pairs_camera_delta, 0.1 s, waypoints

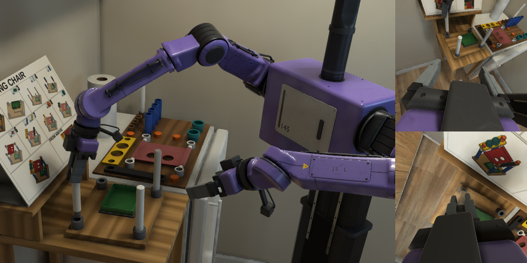R -331 119 1278, -31 91 29, -52 -41 75, 20. L 23 123 1108, -65 23 72, 66 -28 69, 94. Base. Camera 1735, 7 -90 -44

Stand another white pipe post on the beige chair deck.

R: position x=+0 y=+4 z=+4 grip=-20 | L: position x=+1 y=+0 z=+1 rotation rx=+0.1 ry=-0.4 rz=+0.0 | base forward=+0 left=+0 turn_left=+0.0
